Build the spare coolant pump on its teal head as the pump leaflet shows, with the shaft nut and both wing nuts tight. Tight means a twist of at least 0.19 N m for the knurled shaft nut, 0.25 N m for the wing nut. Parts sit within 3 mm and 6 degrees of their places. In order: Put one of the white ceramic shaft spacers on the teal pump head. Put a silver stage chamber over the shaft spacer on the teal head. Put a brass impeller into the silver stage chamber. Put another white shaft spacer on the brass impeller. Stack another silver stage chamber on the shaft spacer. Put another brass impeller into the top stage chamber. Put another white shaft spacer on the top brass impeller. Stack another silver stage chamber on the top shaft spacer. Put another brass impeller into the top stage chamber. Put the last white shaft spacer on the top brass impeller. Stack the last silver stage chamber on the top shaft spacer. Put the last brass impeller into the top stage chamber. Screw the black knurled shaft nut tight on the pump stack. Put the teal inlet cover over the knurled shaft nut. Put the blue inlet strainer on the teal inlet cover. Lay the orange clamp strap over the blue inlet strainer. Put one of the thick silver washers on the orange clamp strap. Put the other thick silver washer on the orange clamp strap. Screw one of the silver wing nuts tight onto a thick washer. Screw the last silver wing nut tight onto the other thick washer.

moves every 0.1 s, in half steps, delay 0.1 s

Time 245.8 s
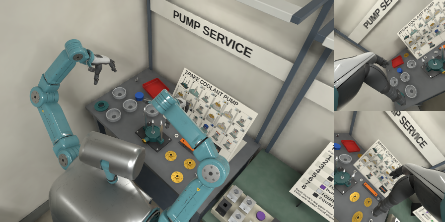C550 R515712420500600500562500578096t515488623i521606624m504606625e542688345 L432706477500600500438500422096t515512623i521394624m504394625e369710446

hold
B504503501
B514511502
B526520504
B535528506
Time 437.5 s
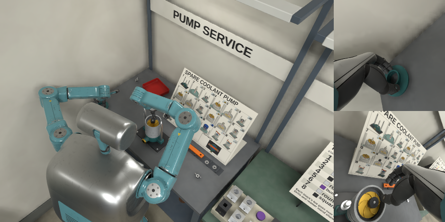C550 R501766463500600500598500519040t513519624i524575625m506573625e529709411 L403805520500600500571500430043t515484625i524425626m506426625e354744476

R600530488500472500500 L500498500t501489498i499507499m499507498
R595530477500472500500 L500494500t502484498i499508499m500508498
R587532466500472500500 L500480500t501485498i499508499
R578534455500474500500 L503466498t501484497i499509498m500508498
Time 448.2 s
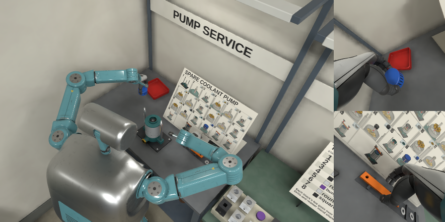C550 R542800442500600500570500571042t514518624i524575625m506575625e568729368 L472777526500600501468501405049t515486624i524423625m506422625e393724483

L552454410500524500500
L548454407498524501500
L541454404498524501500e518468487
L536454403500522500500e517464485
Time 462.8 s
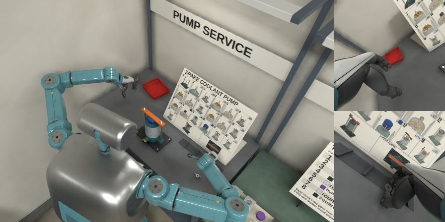C550 R562812421490599510570500571013t517525606i518561607m506543574e568743330 L452768512500600500441500420066t515494625i524413625m507413625e365724478

Ri501495500
Ri501495500
Ri500496501
Rt500501500i499500500
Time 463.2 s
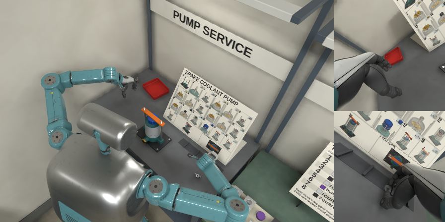C550 R562812421490599510570500571012t517523606i519556608m506543574e568743330 L452768512500600500441500420066t515494625i524413625m507413625e365724478

R500500500t500504499i500498498m500500498
R500494500m500500497
R501482502t501504499i501496498m500500497
R498468504t500504499m500500497e501486502
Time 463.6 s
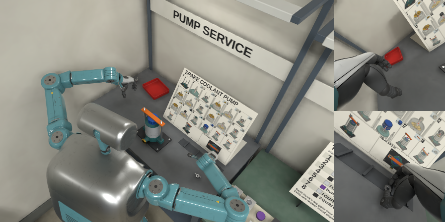C550 R562811421490599510570500571011t517525606i518558608m506543572e568743330 L452768512500600500441500420066t515494625i524413625m507413625e365724478

R483454519500504500500t500503499m500500497e505482520
R469444539500506500500t500501499m500500497e511476547
R453442555498506501500t499501498m500500497e513468578
R444440567500508500500m500500497e510458601
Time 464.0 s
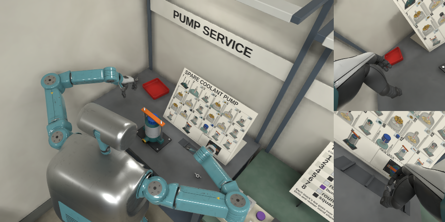C550 R557801426490599510572500569010t518526607i519558608m506544568e569740334 L452768512500600500441500420066t515494625i524413625m507413625e365724478

R438444573500510500500m500501498e503452612
R437446574500510500500t500503498m500501498
R436446572500508500500t500504498i501494497m500501498
R435448571500508500500i501493496m500501498
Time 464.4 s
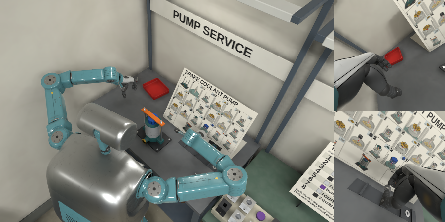C550 R545789442491599511577500564011t517526607i519558608m506545565e570730357 L452768512500600500441500420066t515494625i524413625m507413625e365723478

R431448568500510500500t500505498i501492496
R426446564500510500500t500505497i501491495m500500499
R423444559500508500500e448454590 Le501500502
R422444553500508500500i502491495e442456583
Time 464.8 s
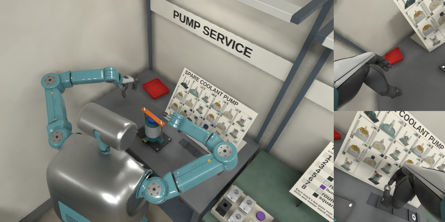C550 R530778456491599511581500559010t517527608i518558609m506545563e563722379 L452768512500600500441500419066t515494625i524413625m507413625e365723478

R418446546500510500500e438460576
R413446541502510499500e430460571
R412444535502508499500
R409444530500508500500
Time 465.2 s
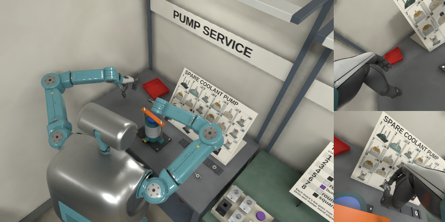C550 R512766466493599512585500553010t518527608i519559609m506545563e550713395 L452768512500600500441500419066t515494625i524413625m507413625e365724478

R408446526500510500500
R406450522500510500500
R408460521500508500500
R412472519500506500500
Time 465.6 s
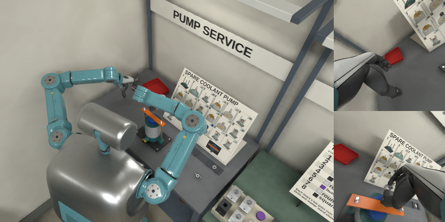C550 R492755471493599512588500547010t518527608i519559609m506545563e533706407 L452768512500600500441500419066t515494625i524413625m507413625e365724478

R424492517501506502500
R443512513501506502500
R467526507
R484530505
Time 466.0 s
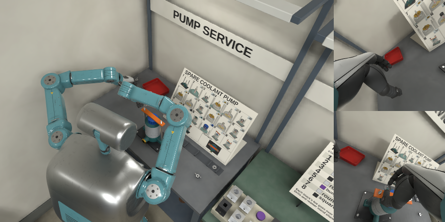C550 R478754474493599512590501543010t518527608i519559609m506545563e518705413 L452768512500600500441500419066t515494625i524413625m507413625e365724478

R494520501502500499500t499503497i501492496
Rt499501497i501494497
R502502499500500500500i501495497
R502500499t499500498m500500501
